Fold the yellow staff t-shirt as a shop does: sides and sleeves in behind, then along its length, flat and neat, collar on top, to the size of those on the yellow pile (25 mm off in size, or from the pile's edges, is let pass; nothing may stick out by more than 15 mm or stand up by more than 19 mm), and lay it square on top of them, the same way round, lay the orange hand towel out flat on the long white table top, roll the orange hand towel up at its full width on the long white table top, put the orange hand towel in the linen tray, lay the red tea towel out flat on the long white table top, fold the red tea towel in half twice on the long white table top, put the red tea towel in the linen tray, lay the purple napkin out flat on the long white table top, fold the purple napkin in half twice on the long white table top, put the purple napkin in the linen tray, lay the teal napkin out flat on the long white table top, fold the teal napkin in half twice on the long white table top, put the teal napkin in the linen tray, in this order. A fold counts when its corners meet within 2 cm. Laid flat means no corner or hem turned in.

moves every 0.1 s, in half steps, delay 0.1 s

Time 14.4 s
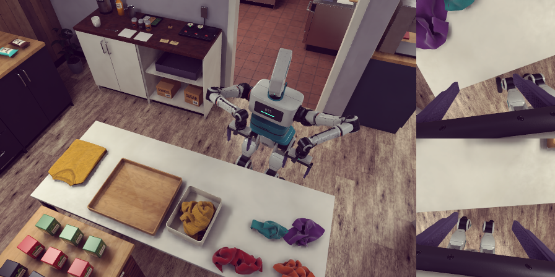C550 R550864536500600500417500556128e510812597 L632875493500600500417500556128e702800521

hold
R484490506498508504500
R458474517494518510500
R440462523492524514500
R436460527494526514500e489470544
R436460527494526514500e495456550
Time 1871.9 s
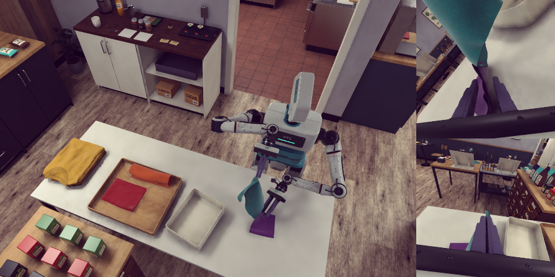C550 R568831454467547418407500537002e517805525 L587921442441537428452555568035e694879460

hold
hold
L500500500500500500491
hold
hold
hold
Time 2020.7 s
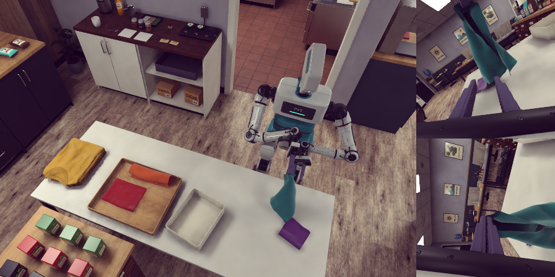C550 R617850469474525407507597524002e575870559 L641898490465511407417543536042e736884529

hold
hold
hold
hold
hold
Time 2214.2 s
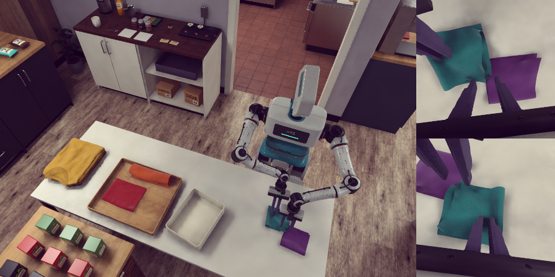C550 R605930447484584447404500529013e548844501 L615919422494598483592499461052e689841448

L452498521502498498500
L470512512
L490524504
L500530500
L500528500
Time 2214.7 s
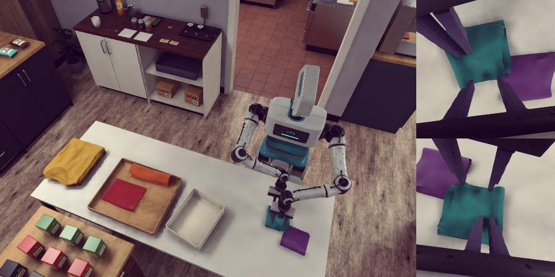C550 R605930446484584447404500529013e548844501 L607922425496599484593498462054e682844449

L500518500
hold
hold
hold
L500506500
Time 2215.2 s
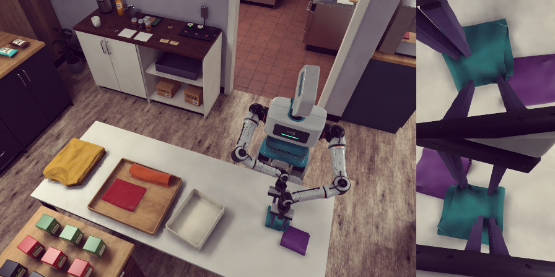C550 R605930447484584447404500529013e548844501 L607925425496599484593498462054e682845449

L500510500e496498500
L498514500
L498512500
L500514502
L500512500
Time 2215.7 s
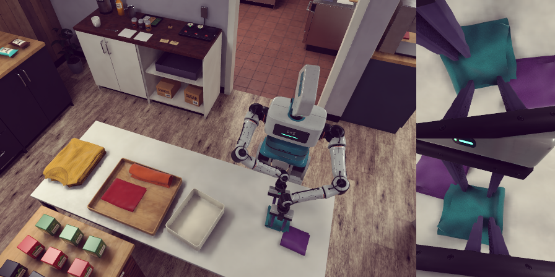C550 R605930447484584447404500529013e548844501 L607929425496599484593498462054e681845449

hold
L500508500500500500504
L502508500
L504506502500498500507
L506508502
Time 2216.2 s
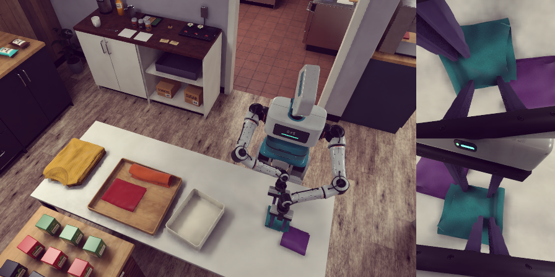C550 R605930447484584447404500529013e548844501 L607929425496598483593497463055e681846449

L506508502500500500510
L508508502
L510508500502500500505
L510508500
hold
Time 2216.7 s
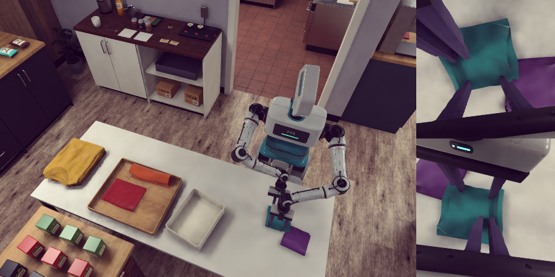C550 R605929447484584447404500529013e548844501 L608929425496599483593498463068e682846449

L506508500
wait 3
L506502500
L506496500
L504492498
L502488498
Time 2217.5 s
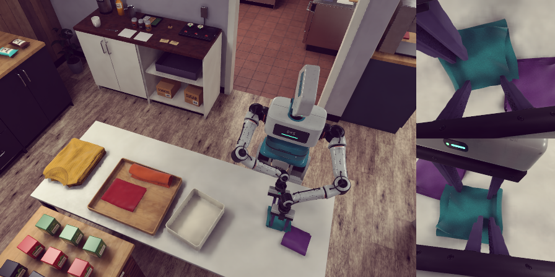C550 R605930446484584447404500529013e548844501 L609928425496599484593497463069e683845449

L506476496
L514466494
L516460492
L516462492
L510478494
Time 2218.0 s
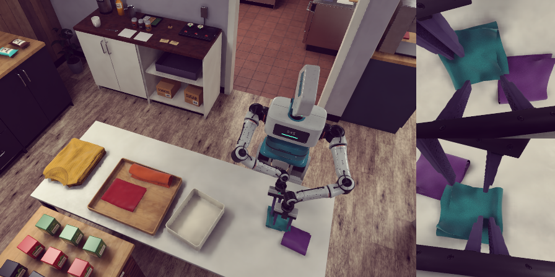C550 R605929446484584447404500529013e548844501 L612919424496599483593498463069e687841448

hold
L500500500
hold
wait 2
L510500498500490500491
L522502498498480500481
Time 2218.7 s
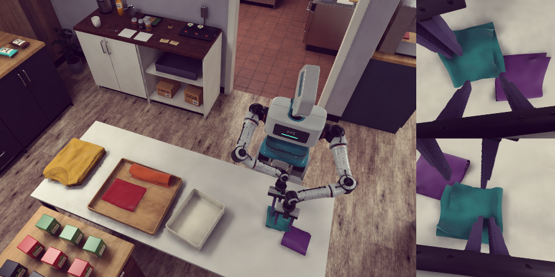C550 R605930447484584447404500529013e548844501 L614918423497599483594497466069e688841448

L526502498498476500500
L526502498500476500472
L526502498500476500500
L524504498500476500500
L514510498500486500500
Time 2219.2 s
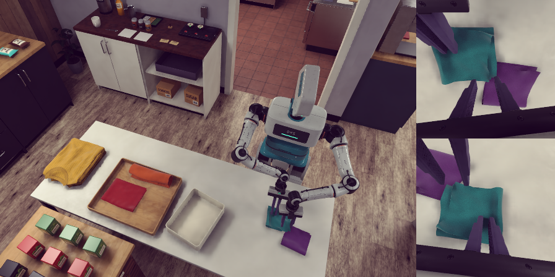C550 R605930447484584447404500529013e548844501 L621919423500598482599498488041e693841448

L504518500
L500522502
L500520502
Le498498500
L500504500
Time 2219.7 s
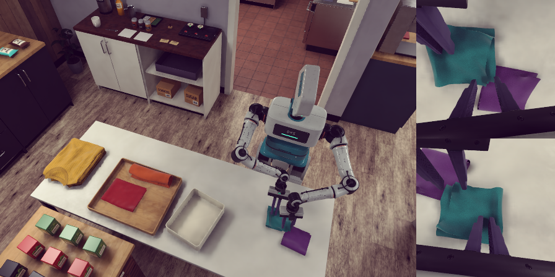C550 R605929446484584447404500529013e548844501 L622924423501598482599497489041e692843449

hold
hold
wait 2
L500506500
L498512500
L498514500
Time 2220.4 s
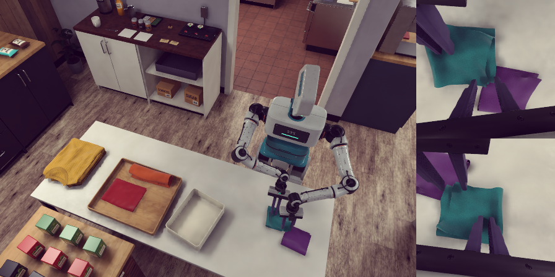C550 R605930447484584447404500529013e548844501 L621925423501598482599497489041e692843449

L498514500
L498514502
L496512502
L496512500
L498514500
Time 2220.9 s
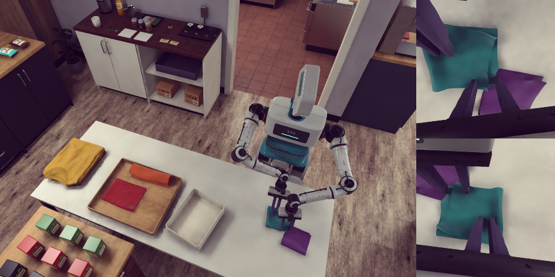C550 R605930447484584447404500529013e548844501 L621928423501598482599497489041e691845449

hold
L500506502500500500496
L498508500
L496508500500500500492
hold
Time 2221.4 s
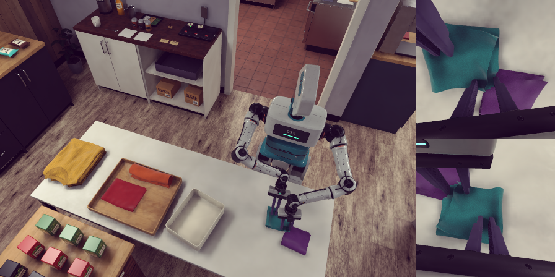C550 R605929447484584447404500529013e548844501 L620929423501598482599497490034e690845449

L498508502500500500496
L496508502
L496508502500500500496
hold
L498508502
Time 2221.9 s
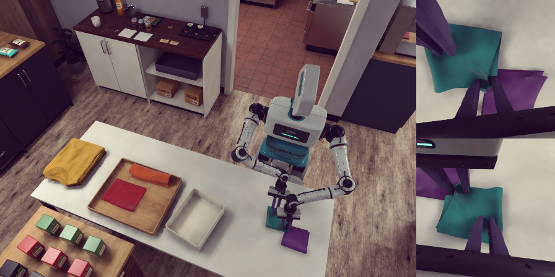C550 R605929447484584447404500529013e548844501 L619929423501598482599497490028e689846449

hold
hold
hold
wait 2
L500500500
L500494500
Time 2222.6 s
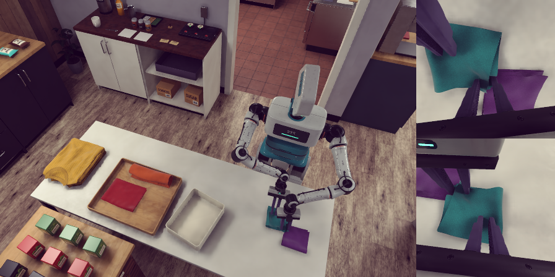C550 R605929447484584447404500529013e548844501 L619929423501598482599497490027e689845449

L500490500
L500486500500500500510
L504480502
L508476504500500500521
L512474504
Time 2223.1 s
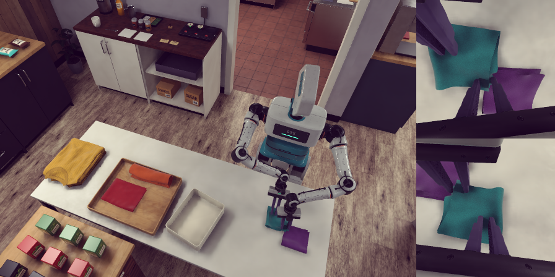C550 R605930447484584447404500529013e548844501 L620925424501598482599497489038e691843449

L512476504502500500510
L510476504
L510476504500500500500
L506484502
hold
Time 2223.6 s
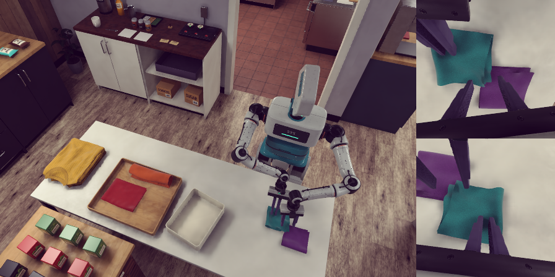C550 R605930447484584447404500529013e548844501 L622918425501598482599497489058e694841448

hold
hold
L492506500500504502500
L486512500502508504500
L484514500502508504500
L484512498502508506500
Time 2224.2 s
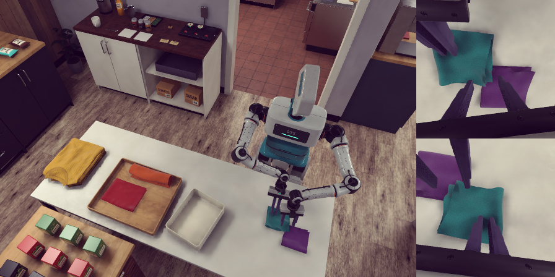C550 R605930447484584447404500529013e548844501 L621920425498599483599499486058e693842448

L482512498502510506500
L484514500502508504500
L488514502
L496516500500502502500
L500516500
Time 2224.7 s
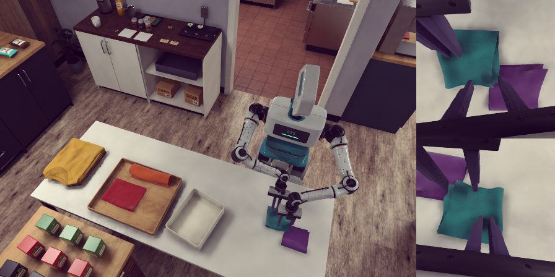C550 R605930447484584447404500529013e548844501 L617923425494599485598503480058e692844449

L502516500
L500516500
L500516500
L500516500
L500516500
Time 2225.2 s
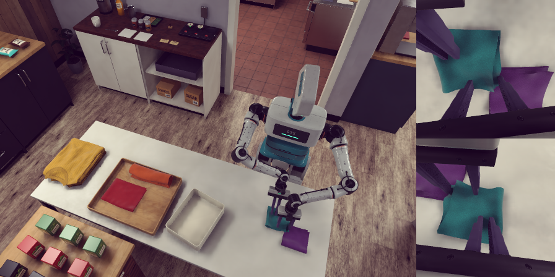C550 R605930447484584447404500529013e548844501 L617928425493599485598503479058e692846449

hold
L500506500500500500496
L498506498
L498506498500500500492
L496506500
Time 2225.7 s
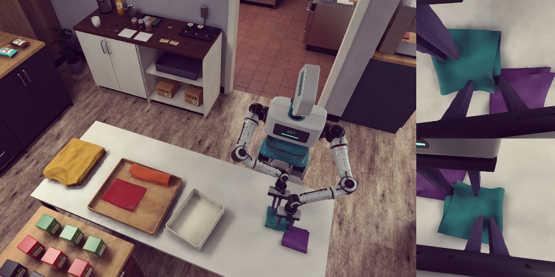C550 R605929447484584447404500529013e548844501 L616929424494599484598503479057e691846449

L494506500500500502497
L494506500
L494506500500500500496
hold
L494506502
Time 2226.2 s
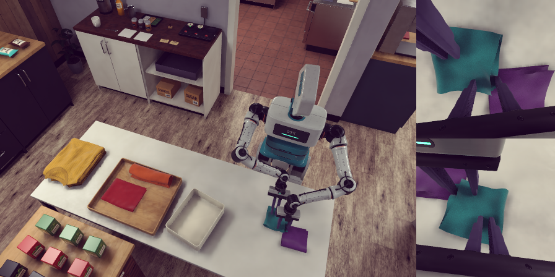C550 R605930447484584447404500529013e548844501 L615929424494599484598502479044e690847449

hold
L498506500502500502500
hold
hold
hold
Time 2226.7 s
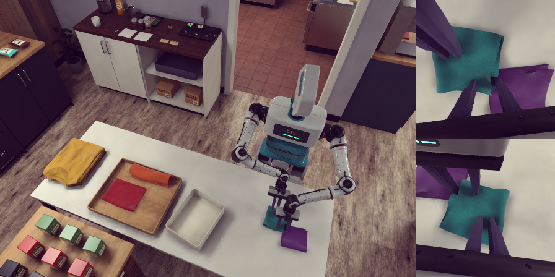C550 R605929447484584447404500529013e548844501 L615929424494599485598503479044e690847449

hold
L500500502
L500494502e504490496
L500490500
L500486500500500500507
L506480502
L516476502500500500514
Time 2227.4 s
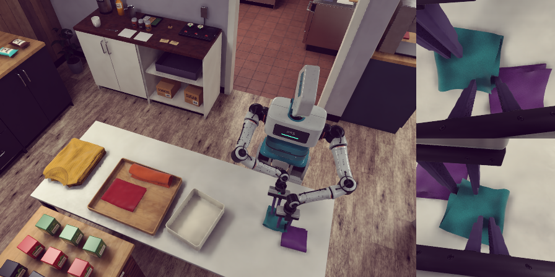C550 R605929446484584447404500529013e548844501 L615926425494599485598503479043e691844449

L520474504
L520474504500500500507
L520474504
L518476502
L512486502
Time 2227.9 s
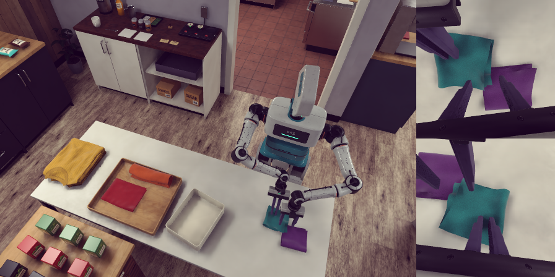C550 R605930447484584447404500529013e548844501 L621918425494599484598503479064e697841448

hold
hold
hold
L492506496500496498491
L484510492498492498481
L482512490498492496500
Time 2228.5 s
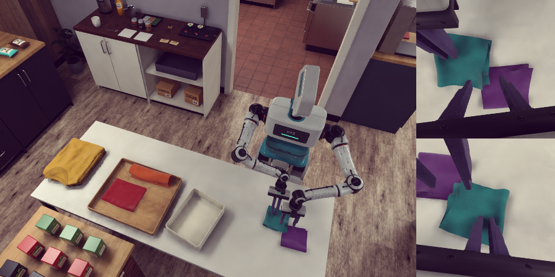C550 R605930447484584447404500529013e548844501 L620919425495599484598502481064e695841448

L484510490498492496475
L484510490498490496500
L484510492498490496500
L490514494
L498518498
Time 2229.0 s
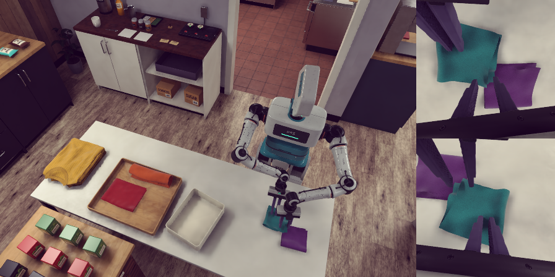C550 R605930447484584447404500529013e548844501 L616922423500598483599498490036e687843448

L500520500
L500518500
L500518500
L500520500
L500520500
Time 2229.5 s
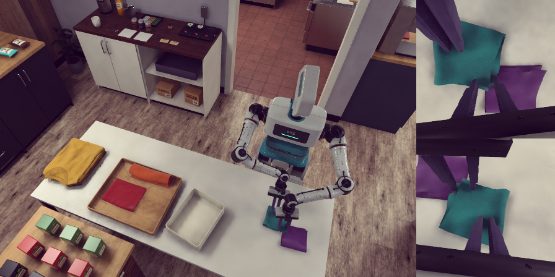C550 R605930447484584447404500529013e548844501 L616927423500598482599498490036e687845449

L500516500
L500510500
L500510500500500500495
hold
L498508500502500500490
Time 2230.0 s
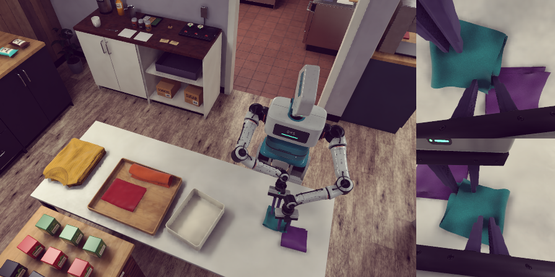C550 R605929447484584447404500529013e548844501 L615929423500598482599498490036e686846449

L496510500502500500490
L494510502500500502497
hold
L496510502500500500495
L494510502
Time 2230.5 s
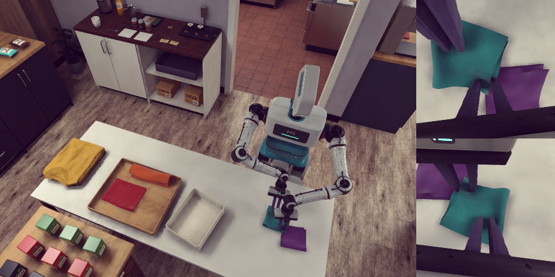C550 R605929447484584447404500529013e548844501 L615929422500598482599498490022e685846449

L494510502502500500495
L496510502
L496510502500500502500
hold
hold
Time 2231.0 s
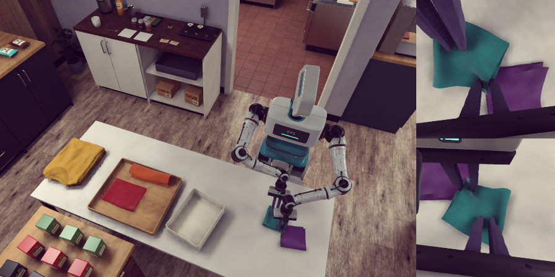C550 R605929447484584447404500529013e548844501 L613929422500598482599498490019e684846449

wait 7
L500504502
L500496502
L500492502
L502486502500500500515
L508480504
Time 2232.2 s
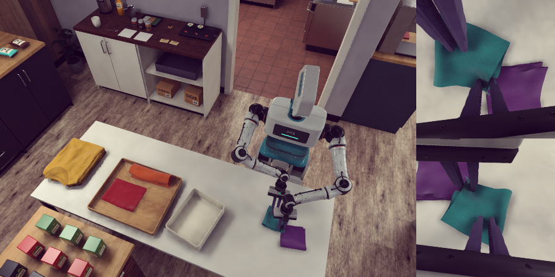C550 R605930447484584447404500529013e548844501 L614927423500598482599498489017e685846449

L512476506500500500531
L516474506
L518474508502500500530
L516474510e520480498
L516476508
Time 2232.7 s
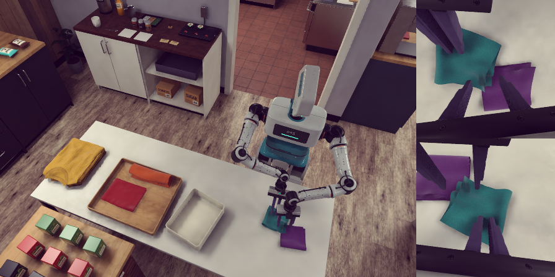C550 R605929446484584447404500529013e548844501 L618920425499598483599499489063e690842448

L510486504
hold
L500500500
hold
hold
hold
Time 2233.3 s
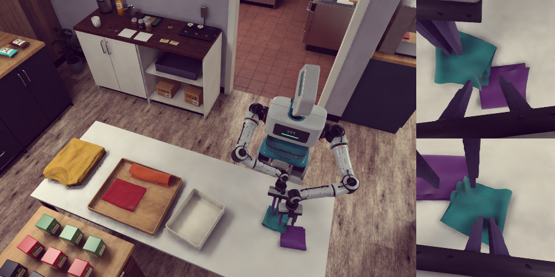C550 R605930447484584447404500529013e548844501 L619918425499599483599499489063e692840448

L504498498504502514494
L508494494508504528488
L510490492511506532500
L508488494511506534481
L508490494511506534500
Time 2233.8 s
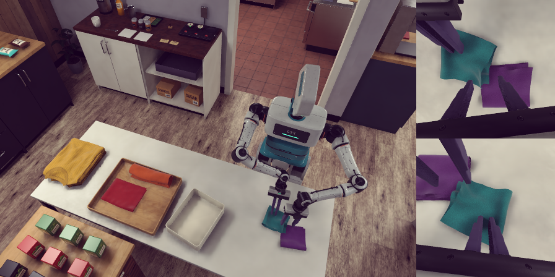C550 R605930446484584447404500529013e548844501 L621916424477597490597522486044e707842451

L510490494511506532494
L510488494511506532500
L510488494511506532497
L504496492508506530500
L498506492508504528497
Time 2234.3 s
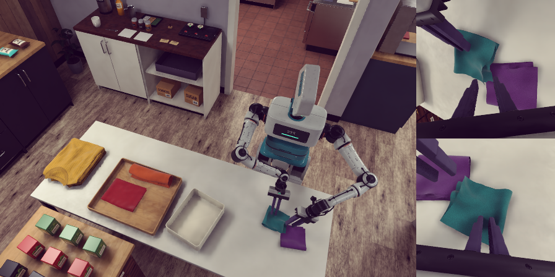C550 R605929447484584447404500529013e548844501 L623914422449586501585551484035e722846457

L496510494508504526500
L496508494508504526497
L496508492508504526500
L496508492508506526500
L496508492506506526500
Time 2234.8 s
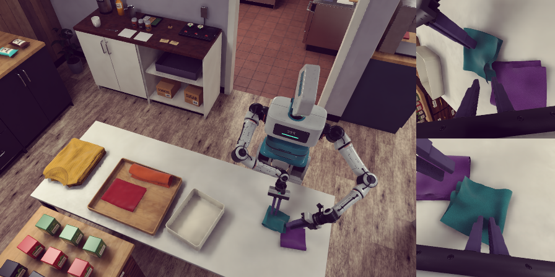C550 R605930447484584447404500529013e548844501 L622917420430570511569571486029e724853461

L498506492506504526495
L498506496506504522500e494522506
L494502496504504516500e490524506
R500500500500500500497 L492498496502504514500e480554520
R500500500500500500509 L500504498504502512500e477568530
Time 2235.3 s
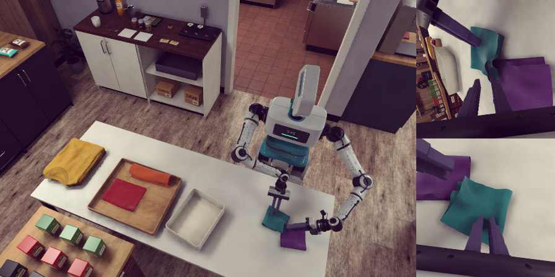C550 R605930447484584447404500529013e548844501 L621917418418555517553584488024e721863464

R500500500500500500490 Le486542522
hold
L500500500
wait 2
R500500500500500500515
hold
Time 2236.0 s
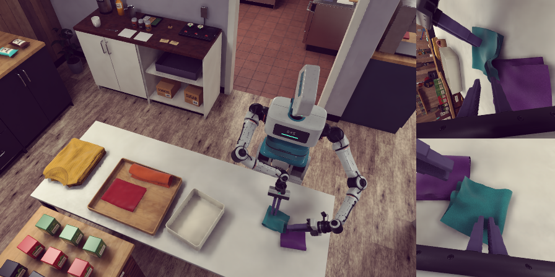C550 R605929447484584447404500529010e548844501 L622918418417553518551585489024e719869467

R500500500500500500512
hold
hold
hold
hold
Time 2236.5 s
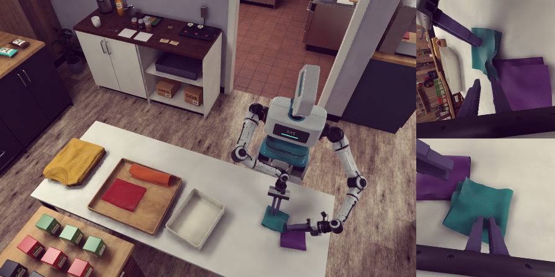C550 R605929447484584447404500529013e548844501 L621918418417553518551585489024e719869467

L492508504500500500506
L486514508
L484518510
L486518510
L490514506
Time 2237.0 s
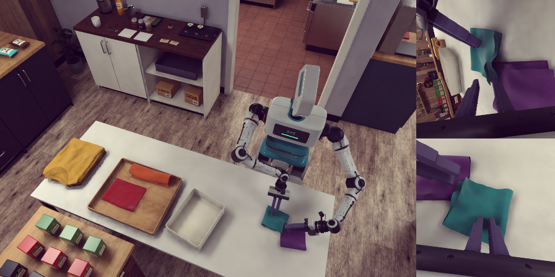C550 R605929447484584447404500529013e548844501 L618922420417553518551585489030e718870468

L494510502e492514508
L496510502e492516510
L496510502e492514508
L496506502e492512506
L496508502e492510506
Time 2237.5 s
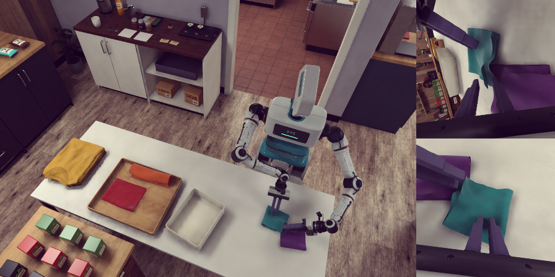C550 R605930447484584447404500529013e548844501 L617924421417553518551585489030e715874469

L494504500
L492502500
L492500502
L492500502
L492500502
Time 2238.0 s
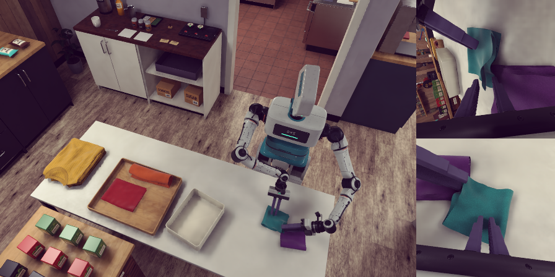C550 R605929447484584447404500529013e548844501 L615925421417553518552585489030e714875470

L490500502
L490500502
L492500502
hold
hold
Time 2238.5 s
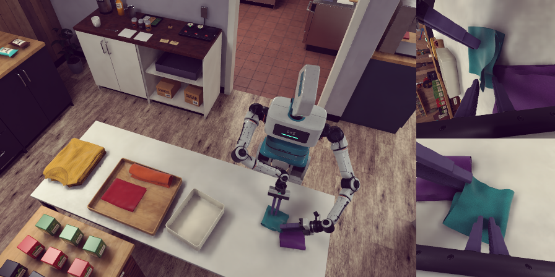C550 R605929447484584447404500529013e548844501 L613925422417553518551585489030e713875469

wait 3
L498498500
L498496500
L498494500
L498494500500500500497
L494496500500500500503
L492498502
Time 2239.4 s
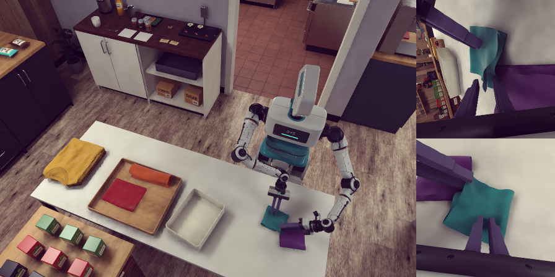C550 R605929447484584447404500529013e548844501 L613924422417553518552585489030e712875469

L490498502
L490498502
L492500500500500500497
hold
L500500500
